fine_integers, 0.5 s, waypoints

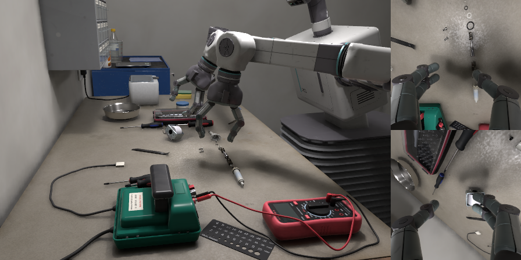R 681 74 109, 50 -20 -84, -52 70 -48, 62, tips 0 -40 146, 12 39 146, -12 39 146. L 611 302 85, 15 -6 -99, -96 24 -16, 62, tips 0 40 146, 12 -38 146, -12 -39 147. Camera 815 1089 381, -17 -93 -33, -98 17 2
68143,7429,10920,-9350,25009,-5306,6181,0,-4023,14552,1152,3869,14638,-1151,3868,14638,61139,30206,8467,-18778,24074,-2068,6153,0,4000,14590,1151,-3844,14647,-1151,-3882,14650

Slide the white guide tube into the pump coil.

67475,12030,7922,-9351,24969,-5259,6162,0,-4043,14553,1152,3855,14643,-1152,3855,14643,57564,40868,6935,-21848,22622,-36,6214,0,3837,14539,1151,-3707,14648,-1151,-3744,14652
